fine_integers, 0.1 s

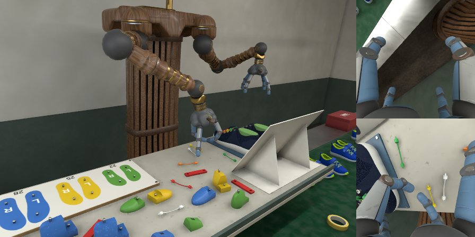R 504 -70 61, 13 28 -95, -88 -41 -24, 17, tips 0 -18 163, 147 0 157, 0 19 163, -146 0 158. L 267 605 220, 0 0 -100, 0 -100 0, 195, tips 0 110 179, 110 0 179, 0 -110 179, -110 0 179. Base. Camera 1336 -947 557, -74 60 -31, 62 79 4
50447,-7015,6060,-24079,14888,522,1735,0,-1825,16266,14655,-36,15711,4,1870,16315,-14569,11,15792,26692,60496,21964,31401,-1,-34,19540,0,10975,17883,10984,0,17878,-1,-10980,17880,-10983,0,17879,0,0,0

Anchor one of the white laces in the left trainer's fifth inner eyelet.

49801,-11369,4148,-27088,13208,179,1719,0,-1847,16308,14644,-44,15724,9,1934,16323,-14602,12,15776,26701,60527,21946,31401,-1,-41,19540,0,10976,17883,10985,0,17878,-1,-10980,17880,-10983,0,17879,18,16,1
